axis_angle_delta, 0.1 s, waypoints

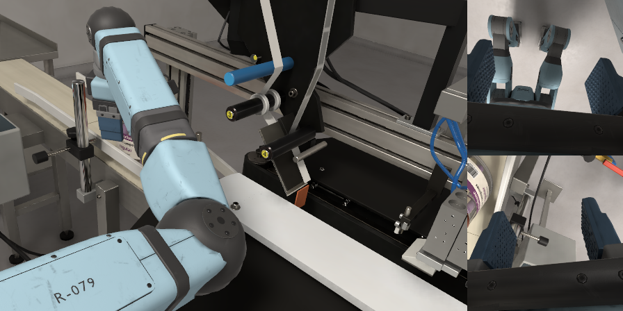R 718 -413 204, 13 -2 -99, -98 15 -13, 68. L 550 -25 335, 0 0 -100, 0 -100 0, 94. Camera -4 -555 566, 86 -9 -50, -4 -99 11

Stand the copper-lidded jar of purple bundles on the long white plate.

right position: 4.0 -0.1 0.2; rotation: 0.29 -0.10 -0.95 0.8; gripper: 6.2
left position: 0.0 0.0 0.0; rotation: 0.02 1.00 0.01 0.1
